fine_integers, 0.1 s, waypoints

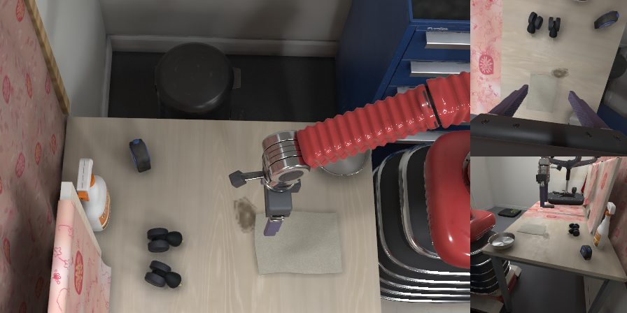R 582 131 223, 3 1 -100, 5 -100 -1, 104. Camera 723 661 1800, -4 -38 -93, -100 -1 5
58200,13087,22266,-31320,-750,-489,10401

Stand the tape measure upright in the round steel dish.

62211,10110,21266,-31213,-1568,-1170,10400
